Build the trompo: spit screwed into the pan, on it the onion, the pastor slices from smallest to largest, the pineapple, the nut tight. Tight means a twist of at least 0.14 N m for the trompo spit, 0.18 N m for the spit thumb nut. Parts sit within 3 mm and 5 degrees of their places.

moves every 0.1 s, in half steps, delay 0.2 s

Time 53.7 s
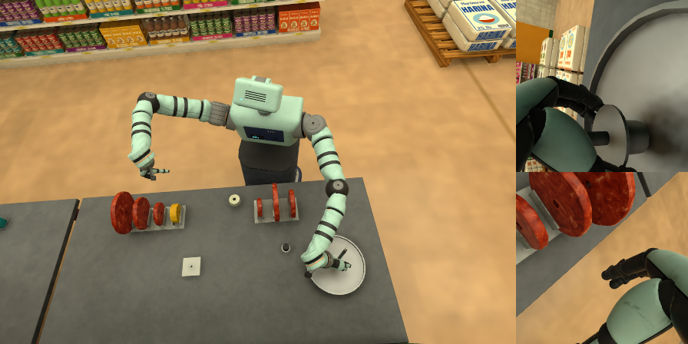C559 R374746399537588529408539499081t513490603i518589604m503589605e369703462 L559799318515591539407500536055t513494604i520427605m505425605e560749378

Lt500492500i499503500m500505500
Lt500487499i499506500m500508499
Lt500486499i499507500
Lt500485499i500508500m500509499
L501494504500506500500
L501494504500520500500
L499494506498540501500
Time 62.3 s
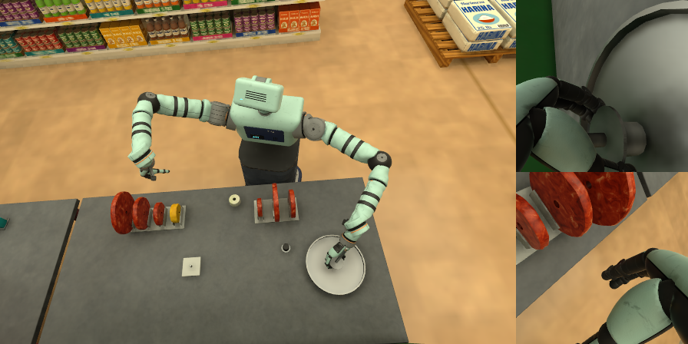C559 R374746399537588529408539499081t513490603i518589604m503589605e369703462 L559800318515591461594499535048t513491605i521432606m505429606e606745406

L499492503499546503500t498489499i499503499m501506498
L498492504498524501500t499496500i499502500m500502500
L498492504500508500500t500501500i500500501m499500500
L498492504t500501500i500499500m499499500
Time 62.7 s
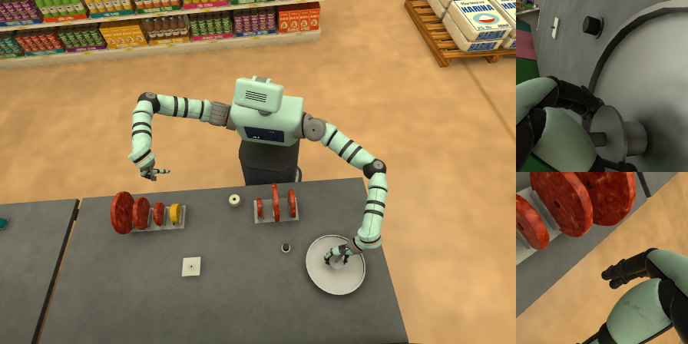C559 R374746399537588530408539499081t513490603i518589604m503589605e369703462 L559800318495591458600501490049t514492604i520432605m506429605e602753402

Lt500501500i500498500m500498500
Lt500501500i500498500m500498500
Lt499503500i500495500m500496500
Lt499508500i500490500m500493500
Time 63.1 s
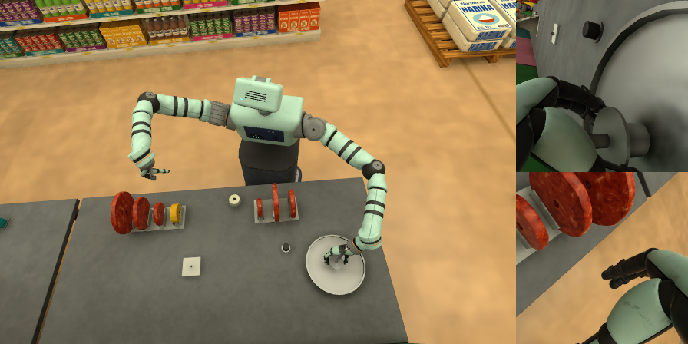C559 R374746399537588529408539499081t513490603i518589604m503589605e369703462 L559800318495591458599501489054t514495604i521430606m505427606e601753402

Lt498508500
Lt499503500
hold
L499498503500488500500t500498500i499500500
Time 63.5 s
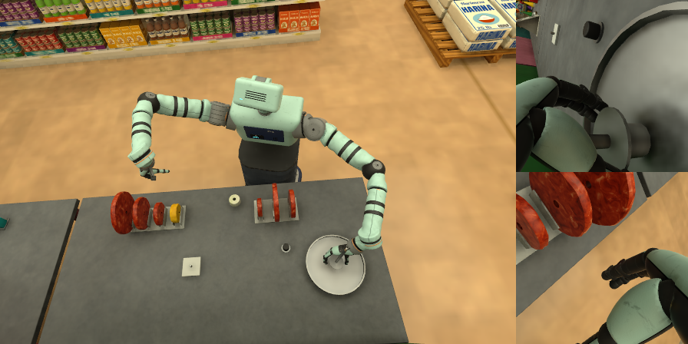C559 R374746399537588529408539499081t513490603i518589604m503589605e369703462 L559800318495591458599501489070t513503605i521421606m505420606e601753402

L499496503500470500500
L499496503501444497500e520466522
L497498502501418497500
L495496503499412498500
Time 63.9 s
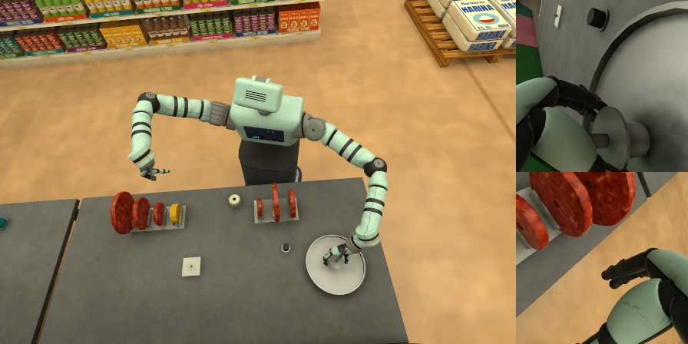C559 R374746399537588530408539499081t513490603i518589604m503589605e369703462 L559800318503591459600500506069t513501605i520420606m505420606e603752403

L494494502498418501500
L494496499498418501500
L496496498497408499500
L498494497497400499500
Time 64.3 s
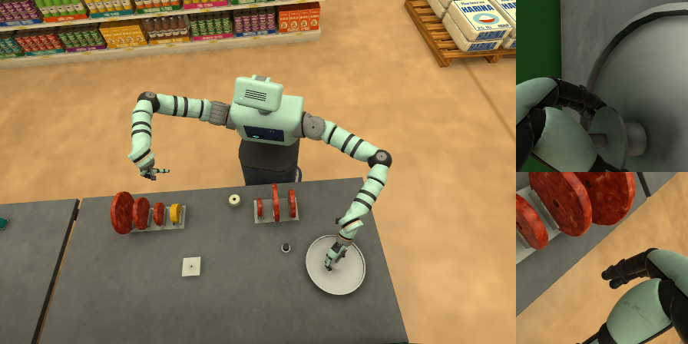C559 R374746400537588529408539499081t513490603i518589604m503589605e369702462 L559800318527591469576499565069t513501605i520420606m505420606e605742406

L498492494497398499500
L498492497498398497500
L499494498499398496500
L501494497499398496500e408510437
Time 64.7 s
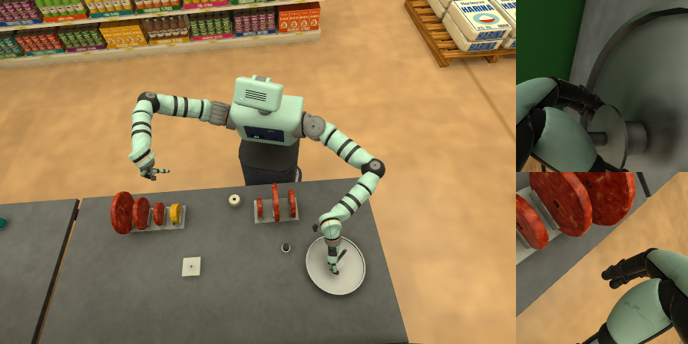C559 R374746399537588529408539499081t513490603i518589604m503589605e369702462 L559800318540591496511499599069t513501605i520420606m505420606e598746398

L501494497501398497500
L501494497501400497500
L502494499501402497500
L503494501501412497500
